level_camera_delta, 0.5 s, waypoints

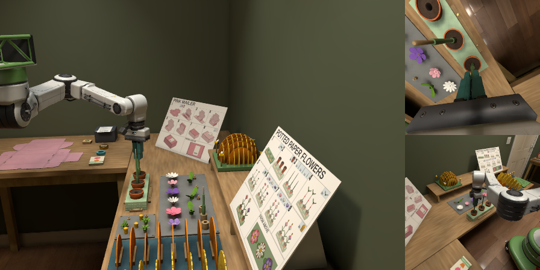R -279 526 1450, -2 100 0, -95 -2 32, 7. Base. Camera 1445, 0 29 96, 100 1 0

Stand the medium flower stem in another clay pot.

R500501500500500500511 B500500500
